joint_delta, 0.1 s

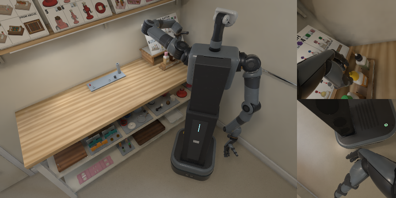R joints -23 21 -50 47 29 -41 -19, -119 -299 467, -80 -39 -46, 22 52 -82, 96, tips 17 -13 122, 29 106 123, 6 107 125, -18 107 121. L joints 105 92 -113 103 -100 44 -133, 583 318 1056, 1 0 -100, -99 -14 -1, 34, tips 17 -22 124, 26 -75 125, 6 -70 124, -14 -43 57. Torso joints 704. Base. Camera -986 26 1896, 65 28 -70, 32 -94 -8

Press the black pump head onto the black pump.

R500499500499499501501500t500500500 L543569486531506550495514t500507500i501495500m500492501r500501505 B500500500
